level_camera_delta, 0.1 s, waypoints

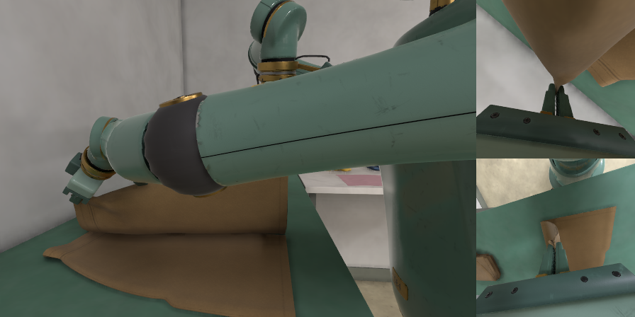R 73 42 496, 3 98 19, -12 19 -97, 4. L -353 152 566, -65 61 45, -10 52 -85, 4. Base. Camera 259, 0 12 99, 100 1 0

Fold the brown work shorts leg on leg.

R500530460494500501496 L498512490501500499496 B500500500
